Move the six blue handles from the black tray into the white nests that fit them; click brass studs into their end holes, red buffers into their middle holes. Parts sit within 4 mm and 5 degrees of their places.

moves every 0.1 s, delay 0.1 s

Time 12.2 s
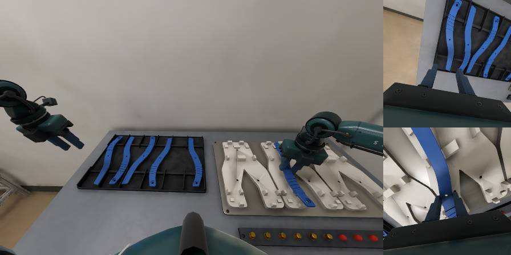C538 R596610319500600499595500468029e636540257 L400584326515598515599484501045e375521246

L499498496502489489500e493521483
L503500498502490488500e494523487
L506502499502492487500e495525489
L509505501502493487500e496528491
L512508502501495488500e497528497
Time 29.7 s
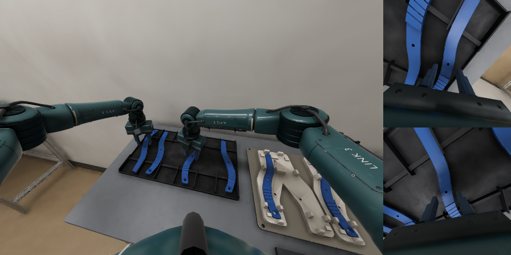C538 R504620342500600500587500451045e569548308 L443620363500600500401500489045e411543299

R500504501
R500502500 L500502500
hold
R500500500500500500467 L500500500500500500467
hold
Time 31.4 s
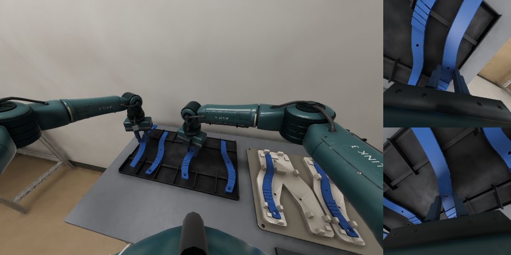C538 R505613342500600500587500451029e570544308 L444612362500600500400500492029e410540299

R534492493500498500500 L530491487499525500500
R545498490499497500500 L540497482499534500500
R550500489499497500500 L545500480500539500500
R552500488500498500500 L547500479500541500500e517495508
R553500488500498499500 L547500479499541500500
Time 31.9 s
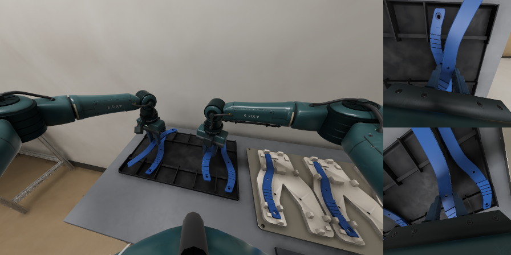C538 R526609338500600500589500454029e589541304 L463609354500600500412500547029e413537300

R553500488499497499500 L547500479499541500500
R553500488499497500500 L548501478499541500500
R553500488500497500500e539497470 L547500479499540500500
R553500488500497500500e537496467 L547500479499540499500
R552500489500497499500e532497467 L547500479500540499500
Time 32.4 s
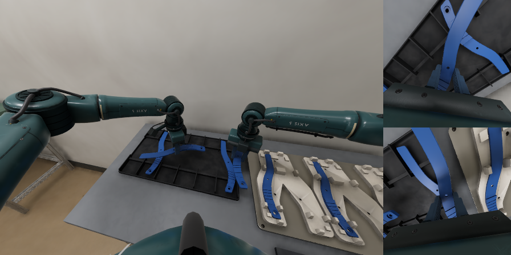C538 R555610332500600501591501459029e613540290 L489609343499600500469500595029e426537305

R552501489499498499500 L547500479500541499500
R553500488499498500500 L547499479499541500500
R553500488500497500500 L547500479499540500500e539500504
R553500488500497499500 L547500478500541500500
R553500488500497499500 L547500479500541500500
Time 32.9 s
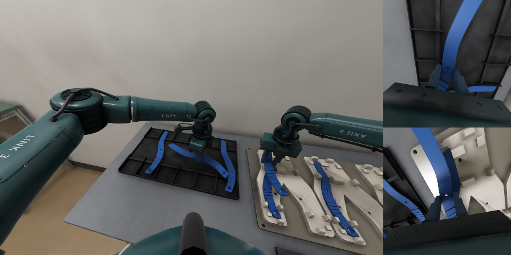C538 R584609326500600501593500464029e630540270 L515608332500600500544500590029e444538309

R552500488500497500500 L546501480500540500500
R549500489500498500500 L545500480500538500500
R544500490499498500500 L540499482499534499500
R532500493 L529500487499525499500
R519500496500499499500 L517500493500516500500
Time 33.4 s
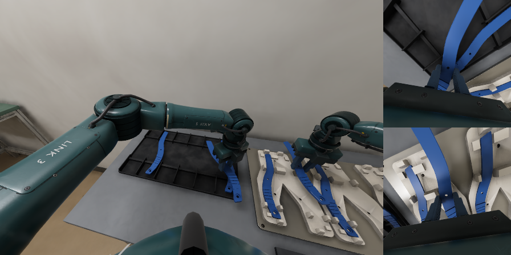C538 R610609320499600500595501468029e637541252 L538609322500600500591500541029e465540307

R508500499 L507500497
R502499500 L502500499500502500500
L500500500
hold
R500500500
B500497498
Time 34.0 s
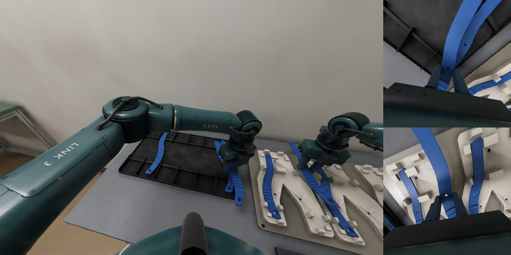C538 R613609320500600500595500469029e638541249 L542609321500600500595500531029e470541306

B499491494
B498485490
B498480486
B498475483
B497471481
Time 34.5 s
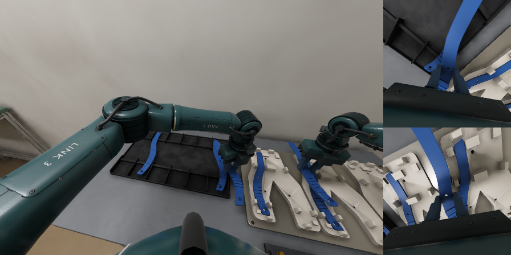C538 R613609320500600500595500469029e637541250 L542609321500600500595500531029e468541306

B496468479
B496466477
B496465475
B496464475
B497465477
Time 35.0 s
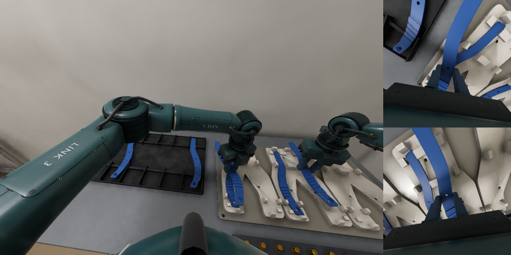C538 R613609319500600500595500469029e636541251 L542609321500600500595500532029e467541305

B497468479
B497472480
B497475483
B498480486
B498485490
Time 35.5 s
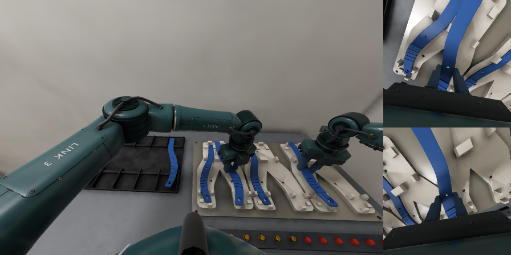C538 R613609320500600500595500469029e638541250 L541609321500600500595500532029e470541306

B499491493
hold
hold
hold
hold
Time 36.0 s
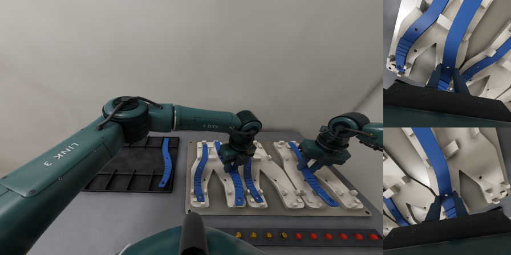C538 R613609320500600500595500469029e638541249 L542609321500600500595500532029e470541306

hold
hold
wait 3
R501500499
L501500500
hold
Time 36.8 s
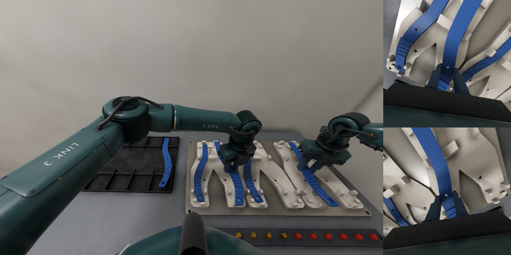C538 R613609319500600500595500469029e638541249 L542609321500600500595500532029e470541306

hold
hold
R500503506 L500503505
R500507511 L501507510
R500513515500499500500 L503514514
R501517516 L503518515500499500500
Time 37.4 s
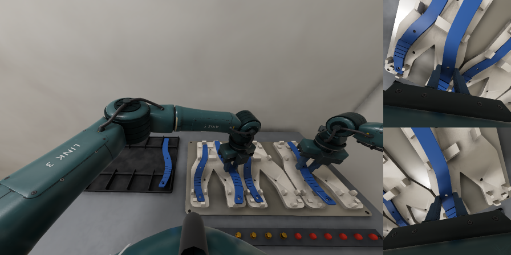C538 R613611322500600500595500469029e638542252 L542610323500600500595500532029e471542305

R501517511 L502517511
R500514504 L501513505
R500511501 L500511501
R500510500 L500510499
R500508500500499500500 L501508500
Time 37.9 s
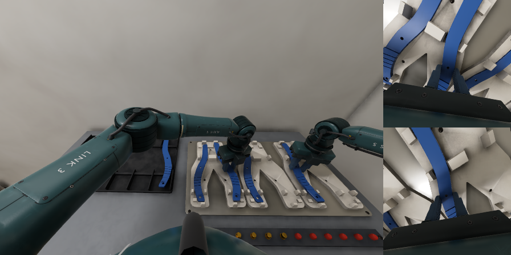C538 R614619326500600500595500470029e636543257 L543618327500600500595501532029e474547304

R500505500 L501505500
hold
hold
R501501500500500500516 L502501500500501500516
hold
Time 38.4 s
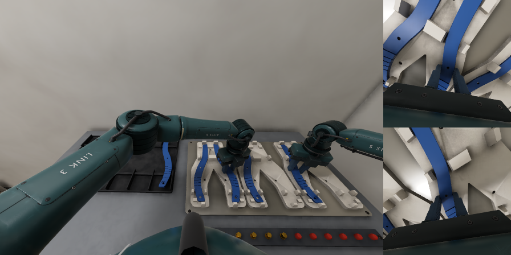C538 R614621326500600500595500470029e636544258 L542621327500600500594500533029e474548304

hold
L501501500
hold
hold
R499501501
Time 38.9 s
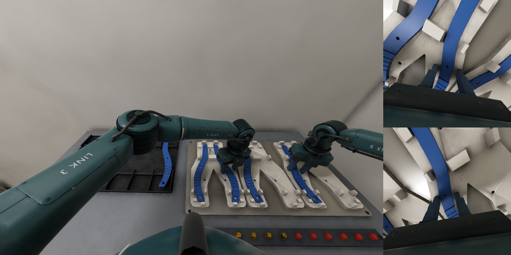C538 R614621326500600500595500470041e636544258 L543621327500600500595500532045e474548304

hold
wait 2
R499496501 L500496500
R499490500 L500490500
R500480500 L499480500
R498473500500501500500 L497474500
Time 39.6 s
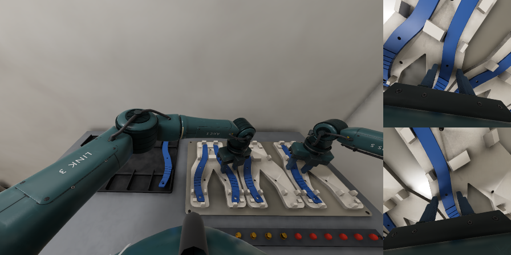C538 R613619326500600500595500470045e636543257 L543619327500600500595500532045e474547304

R490477501500505500500 L489477501
R481485502500510500500 L479485502
R468493504500517500500 L465493504
R457497506500523500500e492496521 L454498505
R451500506500526500500 L447500505
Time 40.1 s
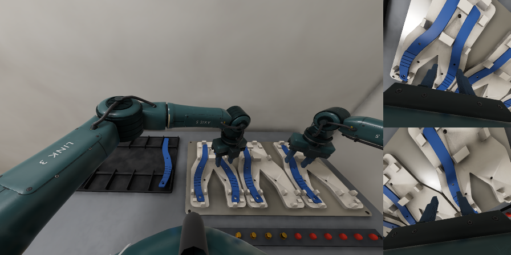C538 R605609327500600501590500456045e635541259 L534609328500600500595500532045e464541307

R450501506500526500500 L446501505
R450501505500527501500 L445501505
R450500506500527501500 L446500505
R450500506500527501500 L446500504
R450500506500527500500e476495532 L446500505499501501500e473499495
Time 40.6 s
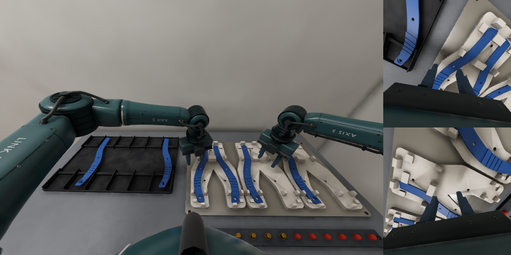C538 R579610330501600500558500419045e627542274 L505610330500600501595500532045e436539308

R450500505500528500500e473494532 L446500505e456497486
R450499506500528501500e470498531 L445499505
R450499506500527501500 L445499505
R450500506500527500500 L446500505499500500500
R449500506500527500500 L446501505
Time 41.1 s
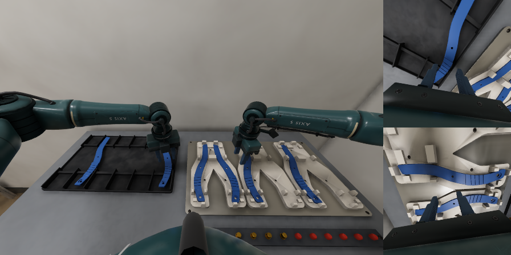C538 R552609333501600500512499401045e612540291 L475609332500600500595500531045e411537299

R450500506500527501500 L446501505
R450500505501527501500 L446500505
R450500506501527500500 L446499505
R450500506500527500500 L446500505
R450500506500527501500e456500514 L446500505
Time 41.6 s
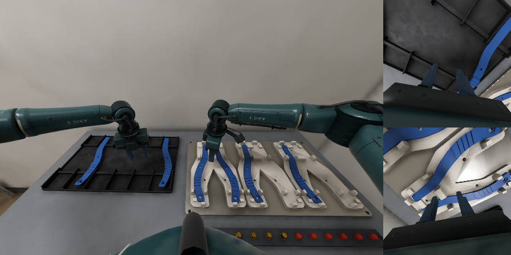C538 R524609336501600500462500408045e591542303 L446609334500600500595500531045e393538285

R450500506501527501500 L447500504
R450500506501527500500 L446500505
R450500505500527500500 L446500505499501500500e486499479
R451500506500527500500 L447500505
R453500506501525501500 L450500505
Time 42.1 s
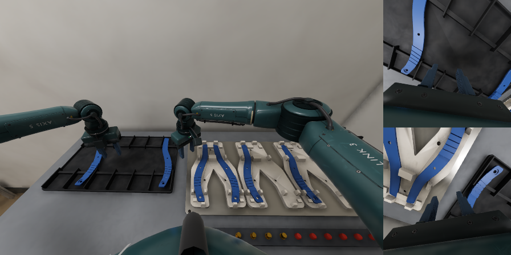C538 R497610338501600499422500438045e565543309 L416609336500600500595500530045e383539272

R458500505501522501500 L455501504
R469500504501517500500 L467500503
R481500502500510500500 L480499502
R492500501500504500500 L491499501
hold
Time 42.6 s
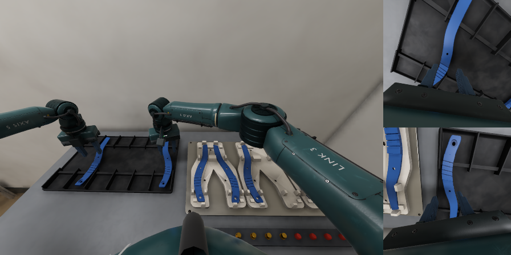C538 R478610340500600499405500469045e544545306 L396609338500600499595500530045e380540267

hold
hold
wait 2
L500500501
hold
hold
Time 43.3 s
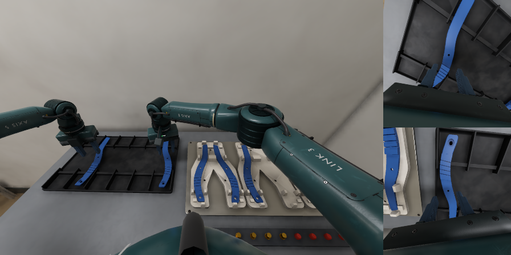C538 R477610341500600499405500470045e543545306 L395609338499600500595501530045e379540267

hold
R500503500 L500504502
R500508499501500500500 L499508505
R499516498 L498515507500499500500
R499521497 L497521507
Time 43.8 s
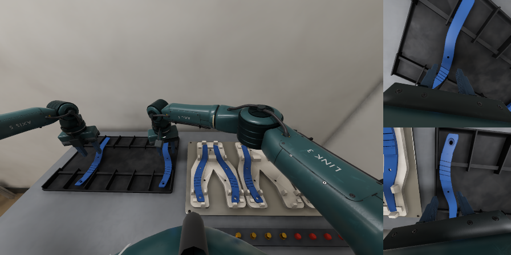C538 R477612340500600500405500470045e543546306 L394612339500600500595501530045e380541268

R499524498 L498524505
R500523499 L499522503
R500517500 L500517501
R500510500 L500511500
R500504500
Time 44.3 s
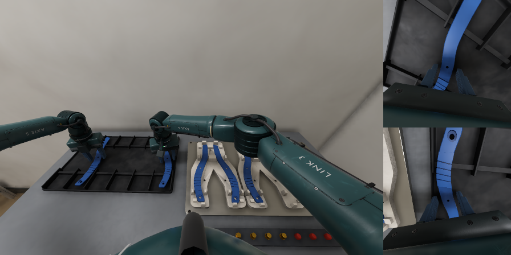C538 R477623340500600500405500470045e542552305 L394622341499600499595501531045e382544272

hold
R500500500
R500500500500500500467 L500500500500500499467
hold
hold
hold
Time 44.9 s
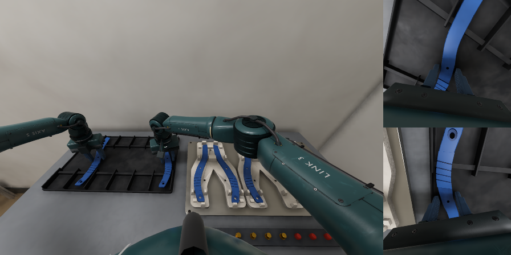C538 R477624340500600500405500470034e542552305 L393623341500600500595500531034e382545272

hold
hold
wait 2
R500494499 L500494500
R500487499 L500486500
R500476500 L500476500e497489497
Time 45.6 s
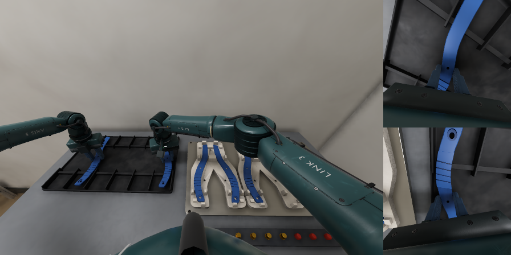C538 R477621339500600500405500470029e542551305 L394620341500600500595500531029e382544271

R502470501 L502470500
R508473501 L510474500500500501500
R515482501 L520483500
R525492502 L534491501
R533498504 L544497501
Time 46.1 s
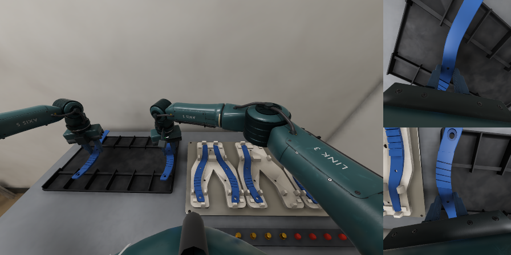C538 R481610340500600501405500470029e547545307 L400610341499600500595501531029e382540271

R538500504 L550500500
R539500504 L552500500e514497519
R540500504499499500500 L553500500e516494520
R540500503 L553500501
R539499503 L552500501
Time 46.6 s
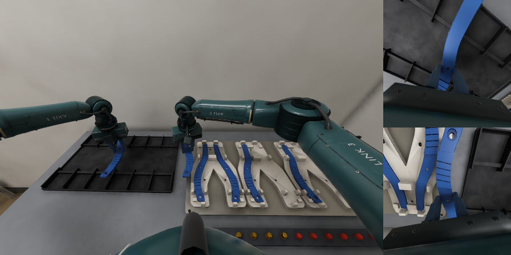C538 R502609342500600500405500469029e566543308 L427609342500600500595501531029e388538280

R539500504 L552500500
R540500504 L553500500
R539500504 L552500500501499500500
R539500504 L552500501
R540500503 L553500501
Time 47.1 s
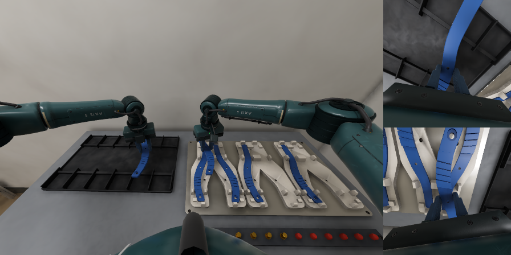C538 R523609344500600500405500469029e585542305 L456609343499600500595501532029e401538293

R539500503e528495489 L552500501e537497521
R539500504 L552500500
R539499504 L552499500
R540500504 L553500500
R540500504 L553500501
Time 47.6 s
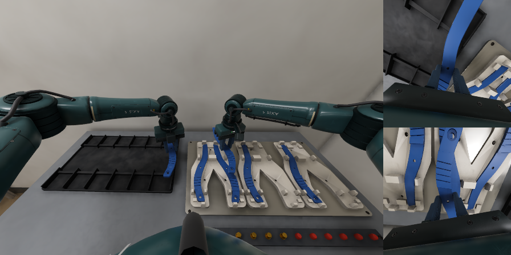C538 R545609347500600500405500469029e600541299 L484609344500600500595500532029e421538304

R539500503 L552500501
R539500503 L553499500
R539500504 L552499500
R537500504 L549500500
R533500503500499500500 L544500500
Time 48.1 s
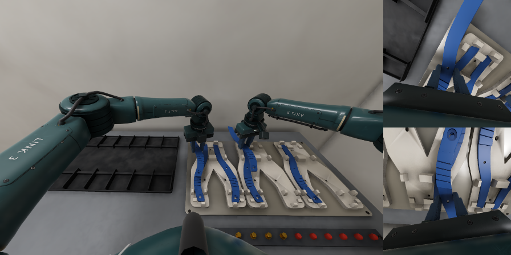C538 R566609349500600500405500469029e611541292 L513609345500600499595501532029e447540309

R523500502 L532500501
R514499501 L519500501
R506499501 L508500500
hold
hold
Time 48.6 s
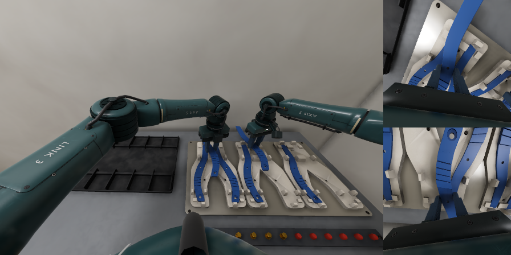C538 R575609350500600500405500468029e616541288 L525609345500600499595500532029e462542308

R500500500
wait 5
B500498500
B498495500
L500500500 B497491500
B495487500
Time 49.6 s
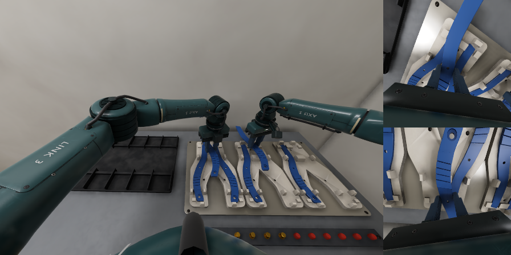C538 R575609350500600500405500468029e615541288 L525609345500600499595500532029e462542308

B494483500
B492478500
B491475500
B489471501
B488469501
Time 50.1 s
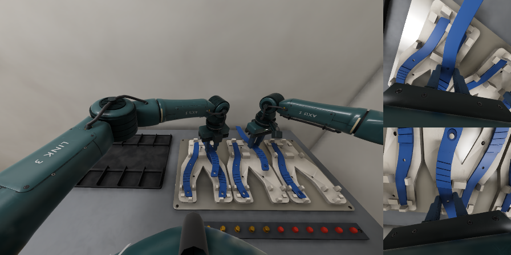C538 R575609350500600500405500468029e614541288 L525609345500600499595500532029e460542308

B488466501
B487464500
B487463500
B487463500
B486463501
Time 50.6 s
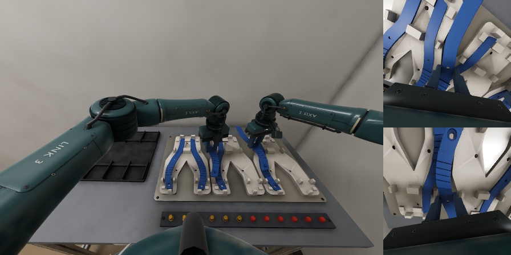C538 R575609350500600500405500468029e614542288 L525609345500600500595500532029e460542308

B486463501
B487464501
B488465500
B488467500
B489470501
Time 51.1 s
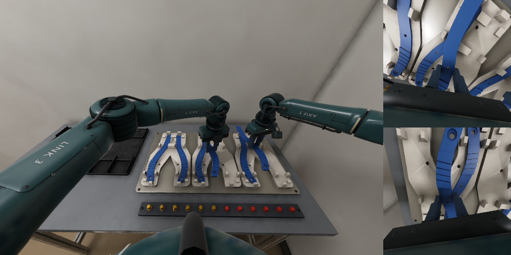C538 R575609350500600500405500468029e614541288 L525609345500600499595500532029e460542308

B490473501
B491476500
B493480500
B494484500
B496489500
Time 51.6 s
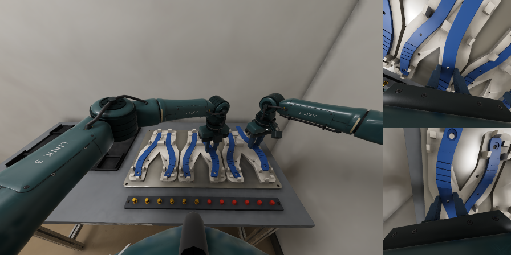C538 R575609350500600500405500468029e615542288 L525609345500600500595500532029e462542308

B497493500
hold
hold
hold
hold
